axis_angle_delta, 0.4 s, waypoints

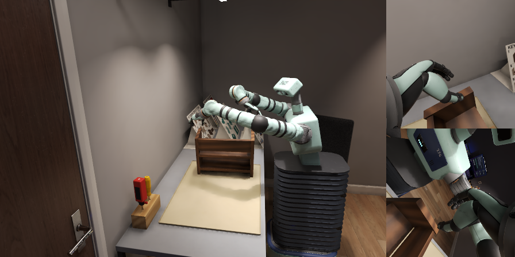R 351 190 346, -2 35 -94, -100 -3 1, 45, tips 12 11 105, 17 68 106, 3 68 105. L 684 196 324, 4 -58 -81, -100 -4 -2, 45, tips 12 -11 105, 17 -68 106, 4 -68 105. Base. Camera 345 1797 821, 21 -93 -31, -98 -21 -4

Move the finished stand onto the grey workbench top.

right position: 0.1 2.0 -5.3; rotation: 0.91 -0.42 -0.06 0.9; gripper: 4.5; thumb: 0.0 0.0 0.0; index: 0.0 0.0 0.0; middle: 0.0 0.0 0.0
left position: -0.6 2.8 -3.2; rotation: 0.46 0.62 -0.64 1.3; gripper: 4.4; thumb: 0.0 0.0 0.0; index: 0.0 0.0 0.0; middle: 0.0 0.0 0.0
base: 0.0 0.0 0.0
